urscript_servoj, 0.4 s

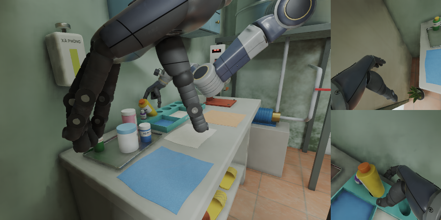R joints 13 52 63 69 -17 -70 -34, 519 -559 88, 10 13 -99, 80 -60 0, 73, tips 15 2 125, 24 90 125, 6 90 125, -10 40 66, -22 39 59. L joints 40 68 -69 110 42 -96 53, 501 142 244, 0 0 -100, -100 0 0, 96, tips 15 12 123, 21 -106 124, 4 -106 125, -13 -107 122, -28 -104 102. Torso joints 565. Base. Camera 488 307 312, -4 -96 -29, -100 6 -5
servoj([0.2317, 0.9038, 1.0972, 1.2055, -0.2916, -1.2219, -0.5897]) # right
rq_move(61) # right
set_thumb([0.015, 0.002, 0.125]) # right
set_index([0.024, 0.090, 0.125]) # right
set_middle([0.006, 0.090, 0.125]) # right
set_ring([-0.010, 0.040, 0.066]) # right
set_little([-0.022, 0.039, 0.059]) # right
servoj([0.7068, 1.1832, -1.2074, 1.9252, 0.7372, -1.6677, 0.9234]) # left
rq_move(0) # left
set_thumb([0.015, 0.012, 0.123]) # left
set_index([0.021, -0.106, 0.124]) # left
set_middle([0.004, -0.106, 0.125]) # left
set_ring([-0.013, -0.107, 0.122]) # left
set_little([-0.028, -0.104, 0.102]) # left
set_torso([0.565])
set_base([0.000, 0.000, 0.0000])

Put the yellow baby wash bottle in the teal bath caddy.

servoj([0.0708, 0.8949, 0.9417, 1.2794, -0.5974, -1.1843, -0.4049]) # right
rq_move(62) # right
set_index([0.024, 0.091, 0.125]) # right
set_middle([0.006, 0.091, 0.125]) # right
set_little([-0.021, 0.039, 0.059]) # right
set_base([0.000, 0.000, 0.0004])
